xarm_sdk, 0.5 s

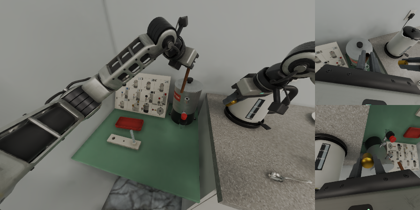R 480 -255 324, 43 18 -88, -27 96 6, 32. L 578 -85 426, 64 -52 -56, -67 -74 -6, 13. Base. Head 5 40. Camera 125 7 579, 76 7 -64, 9 -100 0
right.set_servo_cartesian([479.8, -254.7, 323.5, 176.0, 27.7, -166.2])
right.set_gripper_position(246)
left.set_servo_cartesian([577.5, -84.8, 425.5, -173.7, -55.4, -47.0])
left.set_gripper_position(97)
base.move(0.0, 0.0, 0.0)
head.move(5.0, 39.9)

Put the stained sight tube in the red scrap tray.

right.set_servo_cartesian([479.7, -254.7, 323.7, 176.0, 27.7, -166.2])
right.set_gripper_position(0)
left.set_servo_cartesian([603.4, -21.0, 387.6, -162.6, -36.1, -62.7])
left.set_gripper_position(0)
base.move(0.1, 0.0, 0.0)
head.move(5.0, 39.8)
